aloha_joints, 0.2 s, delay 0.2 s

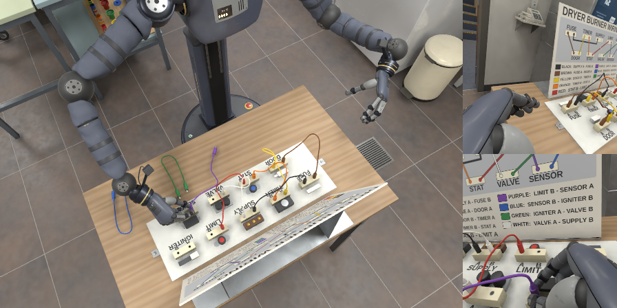R joints 50 73 -88 73 6 30 122, 536 -413 45, 15 73 -67, 99 -14 7, 0, tips 15 36 124, 17 57 125, 6 45 63, -10 43 56, -22 42 51. L joints 17 31 3 88 88 -74 0, 538 236 140, -16 -79 -59, -96 25 -9, 96, tips 15 12 123, 21 -106 124, 4 -106 125, -13 -107 122, -28 -104 102. Torso joints 764. Camera 941 -442 1131, -42 20 -89, 51 86 -4
[0.294, 0.548, 0.044, 1.540, 1.532, -1.293, -0.007, 1.00, 0.015, 0.012, 0.123, 0.021, -0.106, 0.124, 0.004, -0.106, 0.125, -0.013, -0.107, 0.122, -0.028, -0.104, 0.102, 0.873, 1.268, -1.541, 1.277, 0.108, 0.516, 2.122, 0.00, 0.015, 0.036, 0.124, 0.017, 0.057, 0.125, 0.006, 0.045, 0.063, -0.010, 0.043, 0.056, -0.022, 0.042, 0.051, 0.764]

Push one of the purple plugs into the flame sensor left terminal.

[0.294, 0.549, 0.044, 1.541, 1.532, -1.293, -0.007, 1.00, 0.015, 0.012, 0.123, 0.021, -0.106, 0.124, 0.004, -0.106, 0.125, -0.013, -0.107, 0.122, -0.028, -0.104, 0.102, 0.888, 1.280, -1.548, 1.294, 0.093, 0.508, 2.139, 0.00, 0.013, 0.051, 0.119, 0.019, 0.044, 0.119, 0.006, 0.045, 0.063, -0.010, 0.043, 0.056, -0.021, 0.042, 0.051, 0.764]
